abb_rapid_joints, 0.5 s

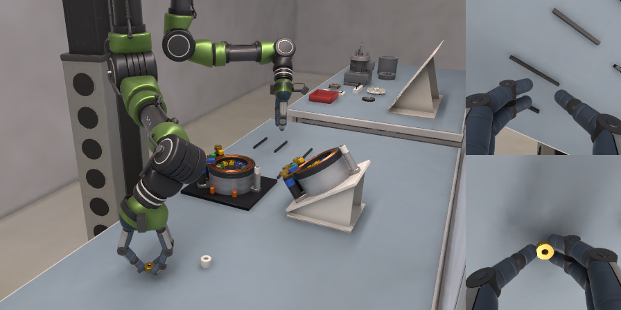R joints 51 -9 89 -37 -95 -68, 209 -488 828, 0 0 -100, 95 32 0, 11, tips 0 -15 145, 12 14 146, -12 13 147. L joints 22 -14 105 40 -96 83, 362 258 892, 0 0 -100, 22 -98 0, 26, tips 0 22 146, 12 -21 147, -12 -21 147. Torso joints 782. Base. Camera 548 -1153 1365, -22 90 -38, 97 24 0
T_ROB_R: MoveAbsJ [51.3,-8.7,88.9,-37.4,-94.7,-68.2], vmax, fine, tool0;
T_ROB_R: g_MoveTo 11.5;
T_ROB_R: Set_thumb [0.0,-15.2,145.0];
T_ROB_R: Set_index [11.5,13.7,146.4];
T_ROB_R: Set_middle [-11.5,13.1,146.8];
T_ROB_L: MoveAbsJ [22.0,-14.3,104.6,39.8,-96.4,83.0], vmax, fine, tool0;
T_ROB_L: g_MoveTo 25.8;
T_ROB_L: Set_thumb [0.0,22.1,145.5];
T_ROB_L: Set_index [11.5,-20.8,146.7];
T_ROB_L: Set_middle [-11.5,-20.6,146.6];
Set_torso [782.0];
Set_base [0.0,0.0,0.0];

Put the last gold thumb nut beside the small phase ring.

T_ROB_R: MoveAbsJ [39.1,-15.3,98.0,-26.6,-106.0,-37.3], vmax, fine, tool0;
T_ROB_R: g_MoveTo 0.0;
T_ROB_R: Set_thumb [0.0,-5.4,141.3];
T_ROB_R: Set_index [11.5,5.7,143.5];
T_ROB_R: Set_middle [-11.5,4.9,143.8];
T_ROB_L: g_MoveTo 25.7;
T_ROB_L: Set_index [11.5,-20.9,147.1];
T_ROB_L: Set_middle [-11.5,-20.7,147.2];
